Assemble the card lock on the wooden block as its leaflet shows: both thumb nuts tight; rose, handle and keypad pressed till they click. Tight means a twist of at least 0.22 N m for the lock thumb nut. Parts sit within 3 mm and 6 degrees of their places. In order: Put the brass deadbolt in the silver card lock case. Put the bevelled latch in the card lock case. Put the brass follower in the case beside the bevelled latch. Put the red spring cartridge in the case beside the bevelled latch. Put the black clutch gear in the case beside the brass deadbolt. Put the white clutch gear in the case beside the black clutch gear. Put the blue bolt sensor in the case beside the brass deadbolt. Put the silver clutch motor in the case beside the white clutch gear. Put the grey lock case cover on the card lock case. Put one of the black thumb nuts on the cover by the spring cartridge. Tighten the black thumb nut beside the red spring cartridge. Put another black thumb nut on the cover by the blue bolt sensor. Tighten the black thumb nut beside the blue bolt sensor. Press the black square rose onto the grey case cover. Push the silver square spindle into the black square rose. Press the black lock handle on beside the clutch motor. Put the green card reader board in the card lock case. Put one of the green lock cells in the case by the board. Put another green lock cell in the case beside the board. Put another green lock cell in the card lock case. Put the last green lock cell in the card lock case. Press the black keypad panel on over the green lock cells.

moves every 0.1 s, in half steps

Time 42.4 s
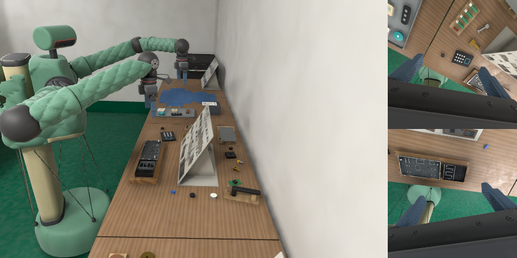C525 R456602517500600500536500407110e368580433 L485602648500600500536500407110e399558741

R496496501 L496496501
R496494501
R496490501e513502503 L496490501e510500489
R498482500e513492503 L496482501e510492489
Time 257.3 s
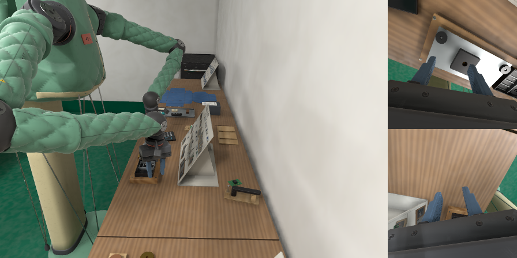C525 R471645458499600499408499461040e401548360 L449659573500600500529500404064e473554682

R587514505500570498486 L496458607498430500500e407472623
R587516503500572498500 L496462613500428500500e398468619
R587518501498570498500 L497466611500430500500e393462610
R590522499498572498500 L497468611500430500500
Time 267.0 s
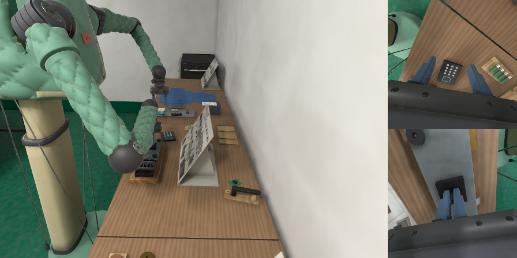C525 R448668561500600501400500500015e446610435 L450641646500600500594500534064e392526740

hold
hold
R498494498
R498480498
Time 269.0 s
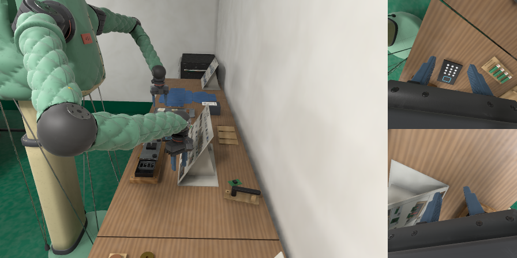C525 R492652480499600500426499433044e432558377 L450641646500600500594500534064e392526741

R595508419500466500500
R601514430498466498500
R609518442498466498500
R612522459500466500500
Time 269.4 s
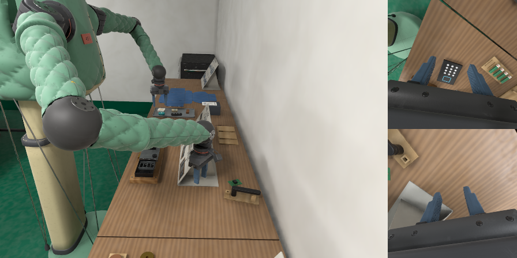C525 R516656465499600500446499416044e436554377 L450641646500600500594500534064e392526741

R617526476500466498500
R619528495500466498500
R618530513498466498500e583522577
R603526536498472498500
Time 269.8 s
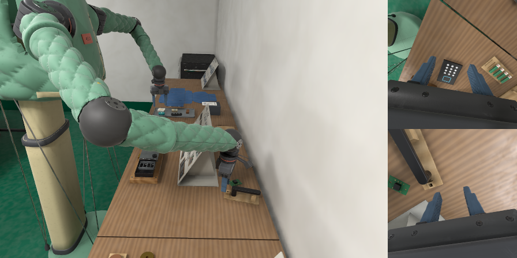C525 R542663465499600500468500405044e449558389 L450641646500600500594500534064e392526741

R583524553500482498500
R549524552500490498500
R523520541
R506512523
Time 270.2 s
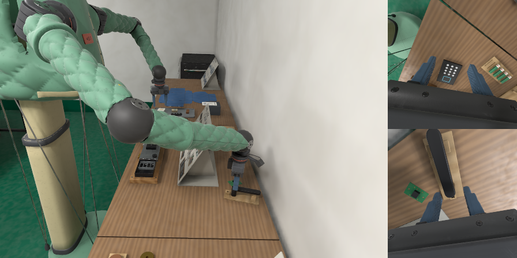C525 R552668475499600500475500403044e460562401 L450641646500600500594500534064e392526741

hold
hold
hold
R500512502
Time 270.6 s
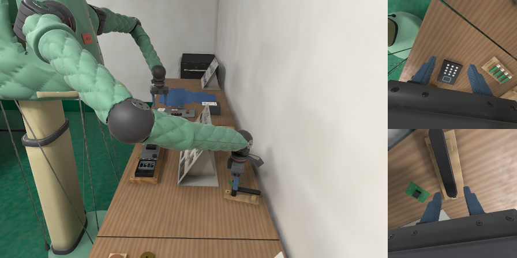C525 R552668475500600500475500403044e460563402 L450641646500600500594500534064e392526741

R502524502
R500526502
R498522500
R496522499500500500500
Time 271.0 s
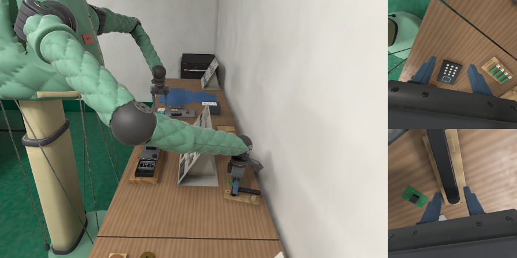C525 R552674476500600500475500403044e461565404 L450641646500600500594500534064e392526741

R496520497
R498510500
R498504498
R498500498
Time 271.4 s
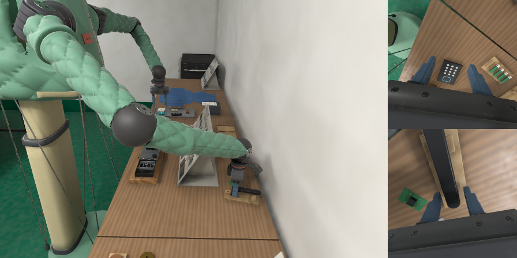C525 R552677476500600500475500403044e461567406 L450641646500600500594500534064e392526741

hold
R498496500500500500460
R498496498500500500460
R498498498500500500460
R498498498500500500471
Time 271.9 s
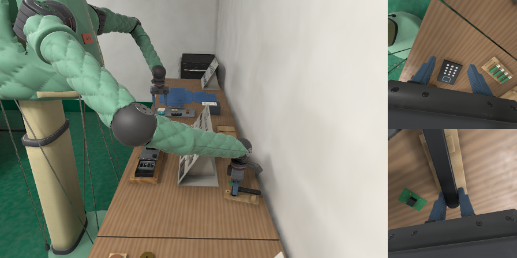C525 R552677476499600500475500403023e461567406 L450641646500600500594500534064e392526741

hold
hold
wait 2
R498484498
R497472493
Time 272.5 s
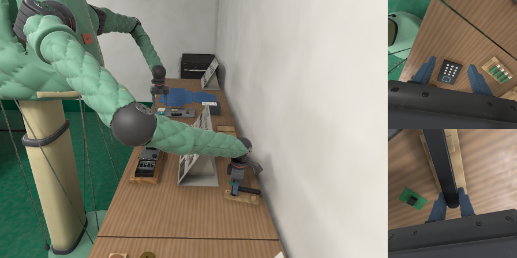C525 R552675475499600500475500403023e461567405 L450641646500600500594500534064e392526741

R491464472
R477462451500496500500
R443464446
R406470457500496500500
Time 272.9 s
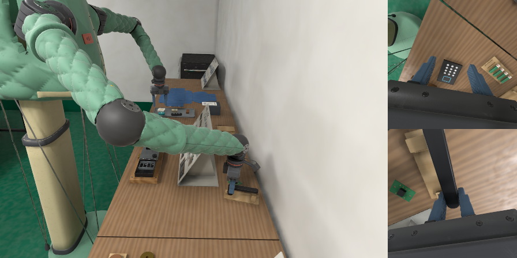C525 R544668466500600499476499403023e455561396 L450641646500600500594500534064e392526741

R385470474500494500500
R381464491502494500500
R380462507502494500500
R385462516500494500500
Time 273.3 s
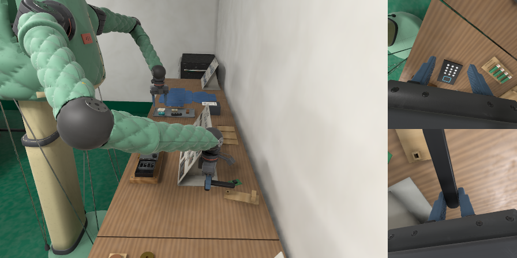C525 R518661466501600500481500402023e441556381 L450641646500600500594500534064e391526741

R383464524500496502500e465482469
R384464530500496502500e470484474
R388466539500494502500e479492484
R389468548500494502500
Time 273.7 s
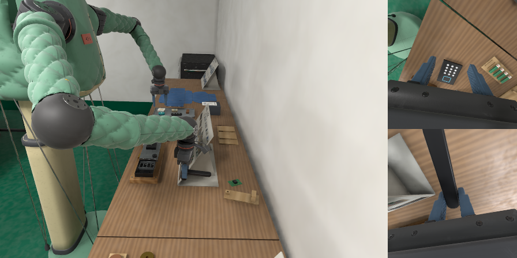C525 R494653473500600499485499401023e432552374 L450641646500600500594500534064e392526741

R393470561500494500500
R401474568502494500500
R411480579
R420486588500496500500
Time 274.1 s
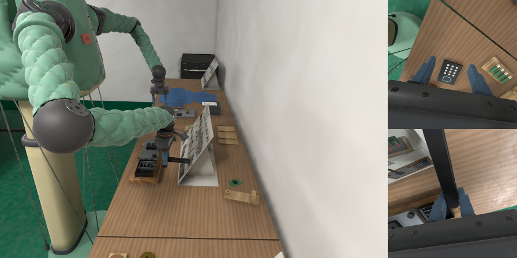C525 R473649490500600500488500401023e432555375 L450641646500600500594500534064e392526741

R430490600500494500500
R441496607500494500500e564552567
R448502610500494500500
R456504612500494500500
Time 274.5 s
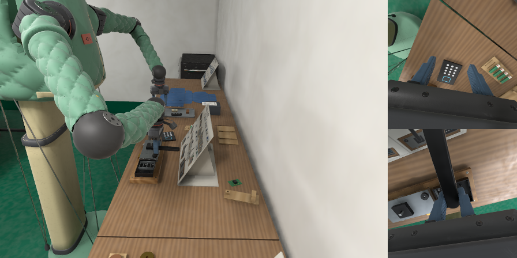C525 R462649514500600499493499400023e444567389 L450641646500600500594500534064e392526741

R462508615502494500500
R470512614502496500500
R475516617500496500500
R478518614500494500500
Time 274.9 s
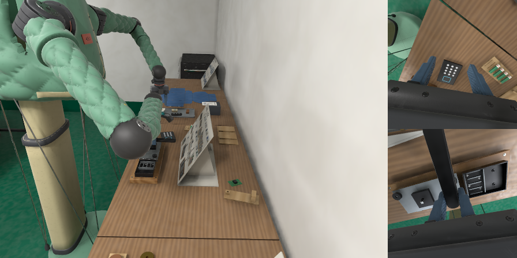C525 R456652539499600499496499400023e457581412 L450641646500600500594500534064e392526741

R483522609
R487522601502496498500
R489518579502496498500
R491514557
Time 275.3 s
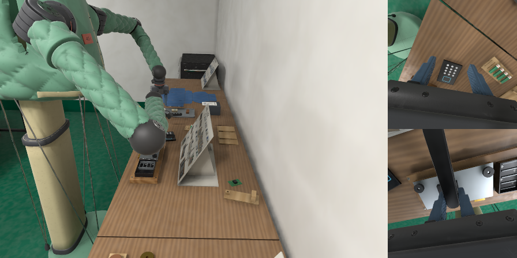C525 R454657560500600500499500400023e465590433 L450641646500600500594500534064e392526741

R497508526500498500500
R499500506
hold
hold
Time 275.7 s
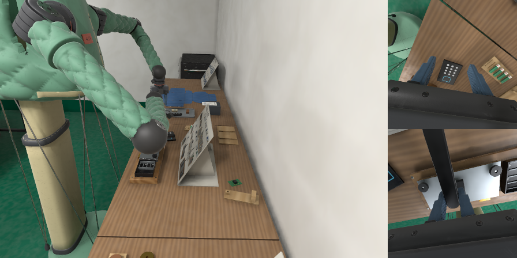C525 R454658562499600500500500400023e466592437 L450641646500600500594500534064e392526740

R482500497500500498500
R468502496
R476506497502502498500
R490508498
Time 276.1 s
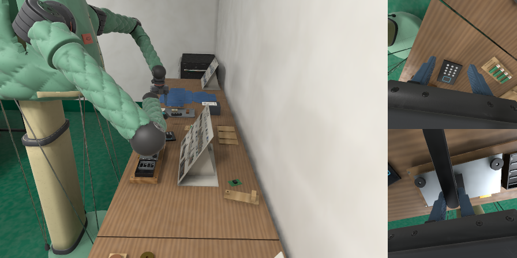C525 R450659562500600500499500400023e464593437 L450641646500600500594500534064e392526741

R496510497500500500500
R499514496
R498516498
R498514498
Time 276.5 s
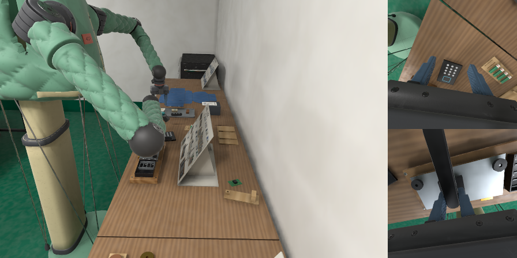C525 R450663562500600500499500400023e463594437 L450641646500600500594500534064e392526741

R498508500
R498506500
R498506498
R498508498
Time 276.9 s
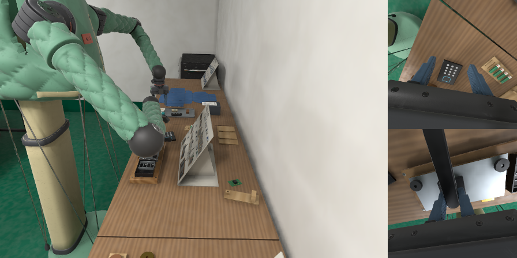C525 R450664562500600500499500400023e463595437 L450641646500600500594500534064e392526741

hold
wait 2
R498500498
R498494498
R498492498
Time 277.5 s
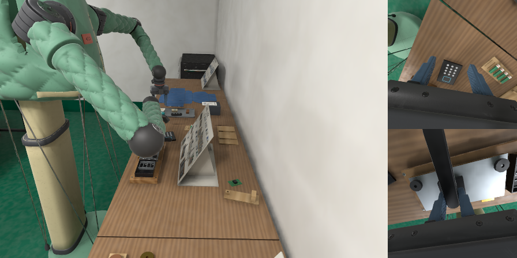C525 R450664562500600500499500400023e463595437 L450641646500600500594500534064e392526740

hold
hold
R498490500
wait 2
R498492500500500498515
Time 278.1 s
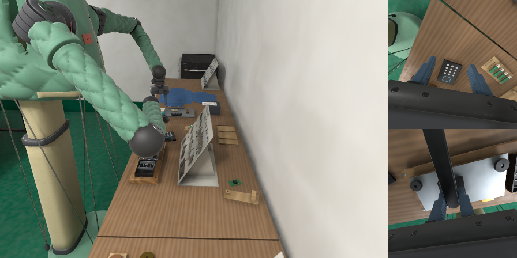C525 R450664562500600500499500400023e463595437 L450641646500600500594500534064e392526741

R498492498500500498512
hold
R498496498
R498490498
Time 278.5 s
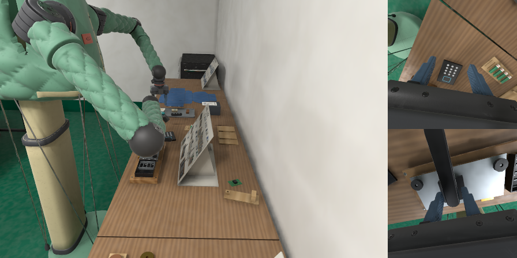C525 R449663562500600500499500400035e463595437 L450641646500600500594500534064e392526741

R498476498
R498468498
R498464498
R504464480
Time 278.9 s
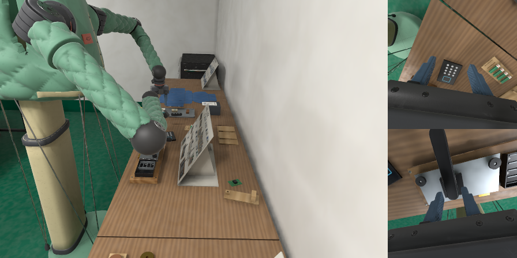C525 R450657562500600500499500400035e465592437 L450641646500600500594500534064e392526741

R516466450
R528472416
R537480395
R544486386e466446394
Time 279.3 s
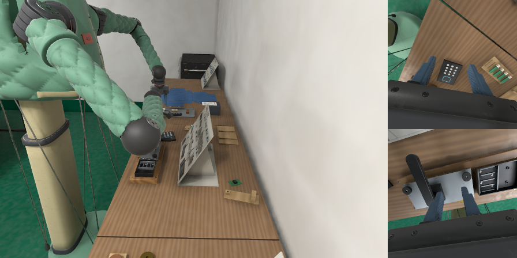C525 R455651546501600500499500400035e462583421 L450641646500600500594500534064e392526740

R547490383500496500500
R546494389500492500500
R550496388500492500500
R552498390500490500500
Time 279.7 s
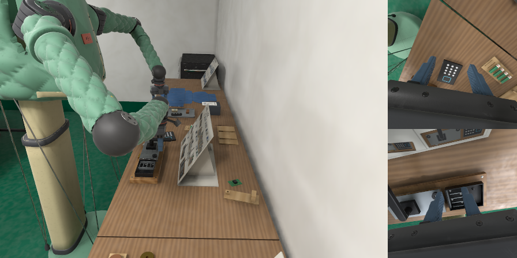C525 R466650521500600501504501400035e452570398 L450641646500600500594500534064e392526741

R554498390498488500500
R555500393498490500500
R559504393500490500500
R565504394500490500500
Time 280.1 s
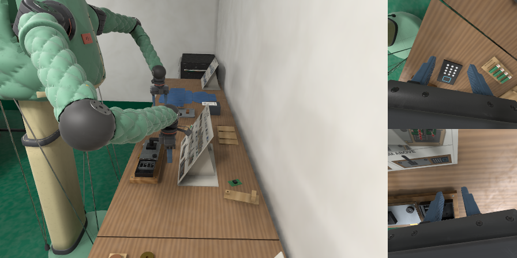C525 R481651494500600500513500401035e441557382 L450641646500600500594500534064e392526741

R568506399500490500500
R576512405500488500500
R585514410500488500500
R592518422498490500500
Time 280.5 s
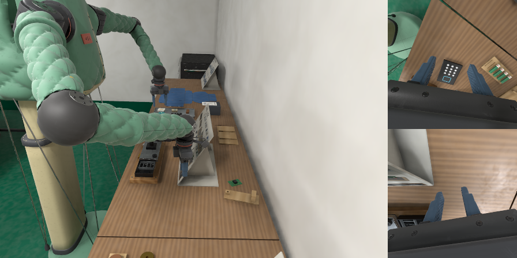C525 R498654474500600500522500402035e435550376 L450641646500600500594500534064e392526741

R600524436498490500500
R608528456500488498500e543506531
R611532473500490498500e557512544
R611534495500490500500
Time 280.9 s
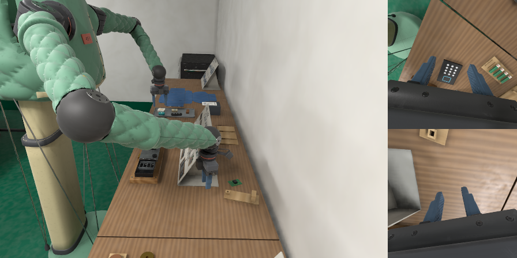C525 R519660465500600500529501404035e442551380 L450641646500600500594500534064e392526741

R611536513498488500500
R606534533498488498500
R602534550500490498500
R593534569500492498500
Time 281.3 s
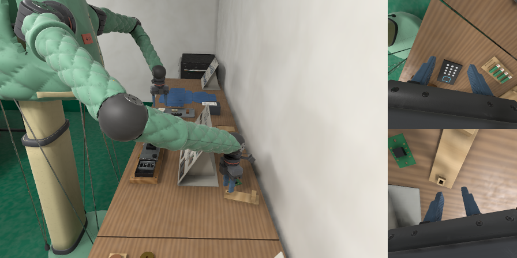C525 R546670473499600500537501407035e457557396 L450641646500600500594500534064e392526741

R579530587
R557522597
R530516597
R510514587
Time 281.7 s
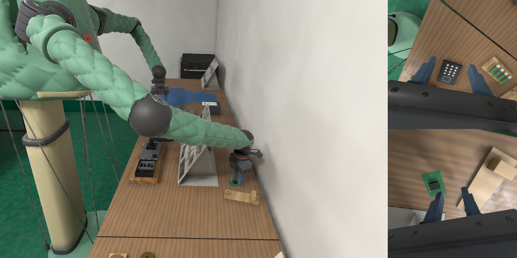C525 R557675493499600500538500408035e470564415 L450641646500600500594500534064e392526741

R497512567
R493508537
R493504515
hold
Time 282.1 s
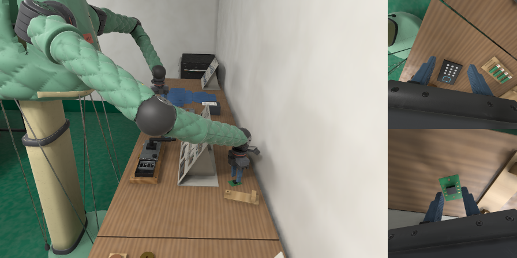C525 R557677500500600500538500408035e473567421 L450641646500600500594500534064e392526741

R498498500
hold
hold
R496508501
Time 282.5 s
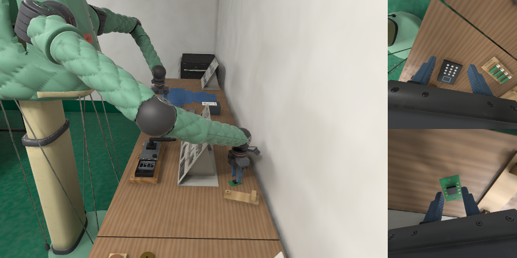C525 R557677500500600500538500408035e473567422 L450641646500600500594500534064e392526741

R494520501500498500500
R496522499
R498516498
R498508498
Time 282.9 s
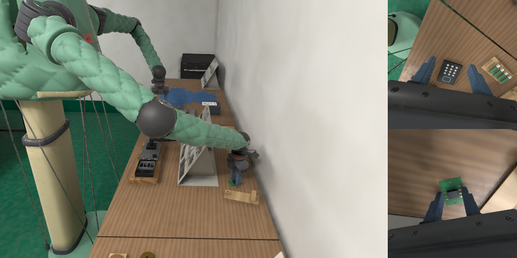C525 R556682501499600500539500408035e473569423 L450641646500600500594500534064e392526741

R498502498
R498498498
R498498498500500498464
hold
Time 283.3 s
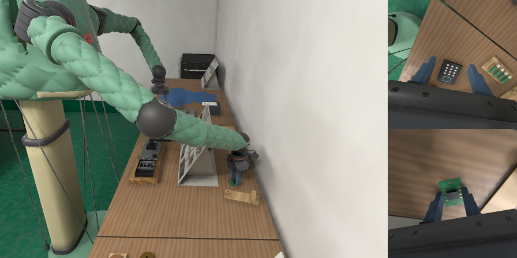C525 R556683501500600500539500408032e473569424 L450641646500600500594500534064e392526741

hold
hold
hold
hold
R496484499
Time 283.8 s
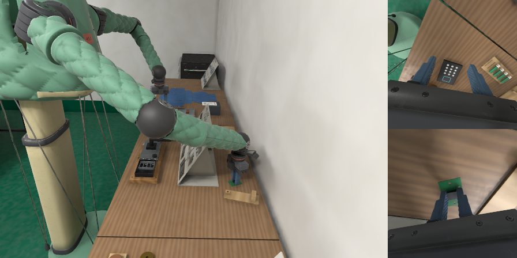C525 R556682501500600500539500408019e473569423 L450641646500600500594500534064e392526741

R497468495
R505452473500502500500
R510446447500506500500
R499448418500510500500
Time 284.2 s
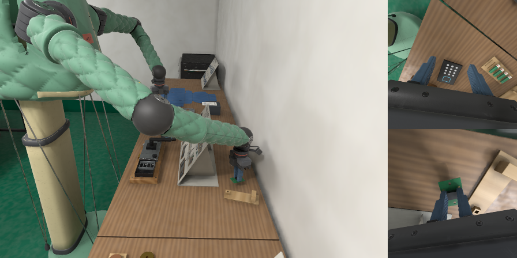C525 R558673493501600500536500407019e472564417 L450641646500600500594500534064e392526741

R481452397500512500500
R450462399500512502500
R419470415500512502500
R398476439500514500500
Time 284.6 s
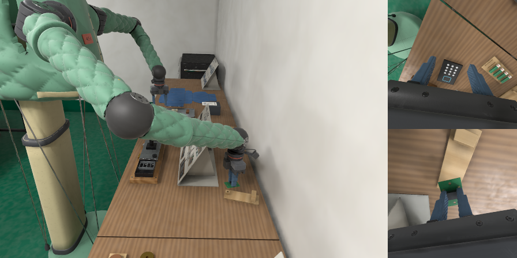C525 R545665473500600499527499404019e460557399 L450641646500600500594500534064e391526741

R385480453502514500500
R380484469502512502500e442482440
R376488478500514502500
R375490492500514502500
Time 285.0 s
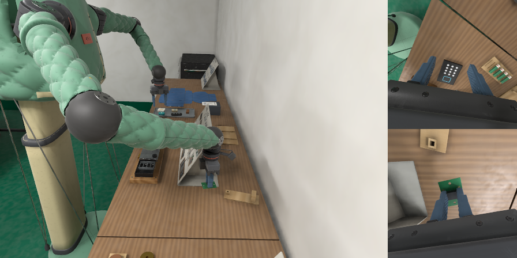C525 R518662467500600499517499401019e445553383 L450641646500600500594500534064e391526741

R374494500500512500500
R378494509500512500500
R376496519502514502500
R379500534502514502500
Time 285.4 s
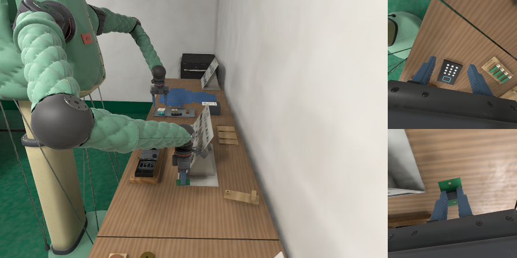C525 R492661471500600500507500400019e432552374 L450641646500600500594500534064e392526741

R383502547500512500500e484516497
R391504556500510500500
R396508565500508500500
R402512573
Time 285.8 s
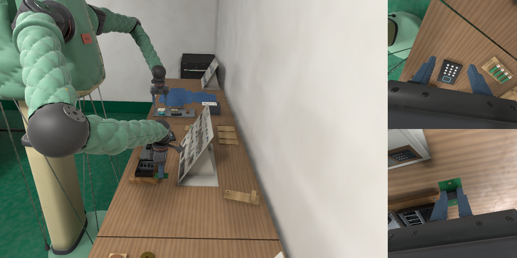C525 R468663484501600499500499400019e429557375 L450641646500600500594500534064e392526741

R408516578
R413520579
R429520572
R445518561
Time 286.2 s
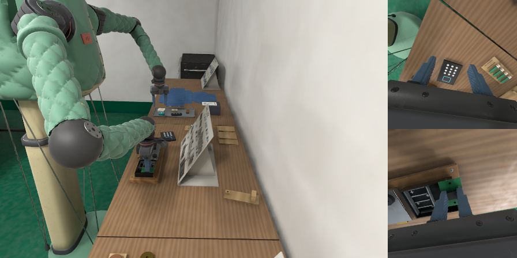C525 R452667501500600499500499400019e433570383 L450641646500600500594500534064e392526741

R459516543
R478510520502500500500e515514519
Re511502508
hold
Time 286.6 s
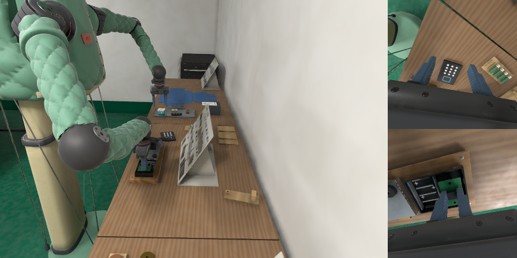C525 R448669506500600500500500400019e435575387 L450641646500600500594500534064e392526741

hold
R500502498
R500510498500500502500
R500514498
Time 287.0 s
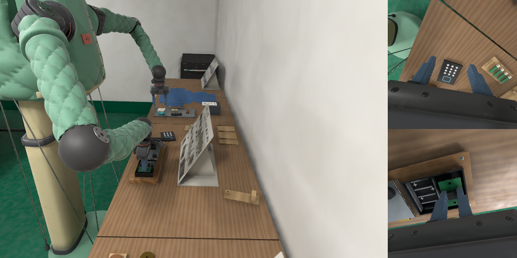C525 R448671506499600500500500400019e435575387 L450641646500600500594500534064e392526741

R498516498
R498518498
R498516498
R498510498
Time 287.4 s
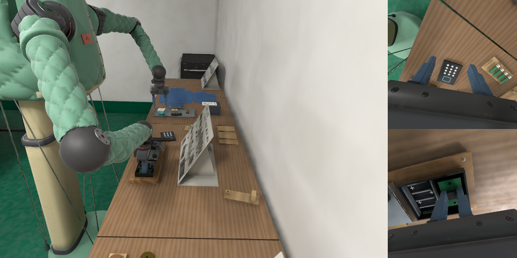C525 R448675506499600500500500400019e435577388 L450641646500600500594500534064e392526741

hold
hold
R498500498500500500515
R498500498500500500506
hold
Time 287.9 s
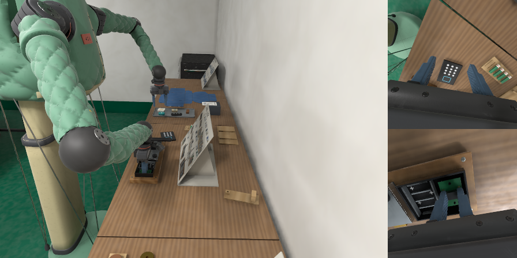C525 R449675506500600500500500400031e435577388 L450641646500600500594500534064e392526741

hold
R498484498 L515506499
R498460500 L547520499e553512488
R498442489 L580534497500486500500e581520479
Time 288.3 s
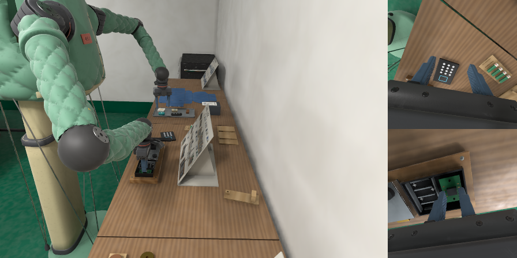C525 R448669506500600500500500400025e435575387 L457645646500600500594500535064e397527739

R501440472 L604544500500460500500e593530471
R502442447500500500535 L612550499500440500500e594536467
R503442423 L611548497500434500500
R502442407 L615544498500430500500
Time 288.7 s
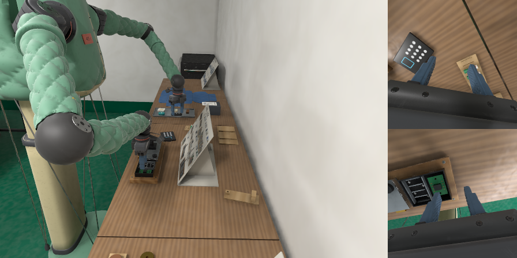C525 R450657493500600500500500400056e429564377 L483656646499600499569501572064e415534733

R501446398 L615542498500430498500
R501450402 L612542499502432498500e582542453
R498448404 L618542501502432498500e583540449
R499452408 L614542500500444498500e580540446
